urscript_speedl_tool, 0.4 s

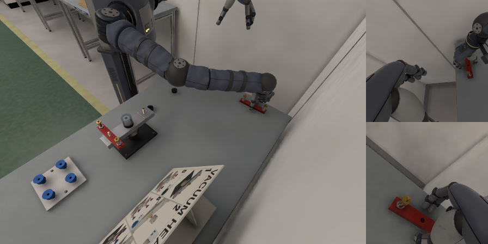R 358 569 568, 1 100 0, 62 0 79, 44, tips 14 17 124, 23 76 125, 6 76 125, -10 40 66, -22 39 59. L 209 274 717, 0 100 0, -97 0 23, 96, tips 15 12 123, 21 -106 124, 4 -106 125, -13 -107 122, -28 -104 102. Base. Camera 587, 2 78 62, 100 -3 0

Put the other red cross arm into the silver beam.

speedl(in_tool([0.002, 0.001, 0.007, 0.00, 0.00, 0.00]), a=5) # right
rq_move(139) # right
set_thumb([0.000, 0.000, 0.000]) # right
set_index([0.000, 0.000, 0.000]) # right
set_middle([0.000, 0.000, 0.000]) # right
set_ring([0.000, 0.000, 0.000]) # right
set_little([0.000, 0.000, 0.000]) # right
speedl(in_tool([0.000, 0.000, 0.000, 0.00, 0.00, 0.00]), a=5) # left
rq_move(0) # left
set_thumb([0.000, 0.000, 0.000]) # left
set_index([0.000, 0.000, 0.000]) # left
set_middle([0.000, 0.000, 0.000]) # left
set_ring([0.000, 0.000, 0.000]) # left
set_little([0.000, 0.000, 0.000]) # left
set_base([0.000, 0.000, 0.000])
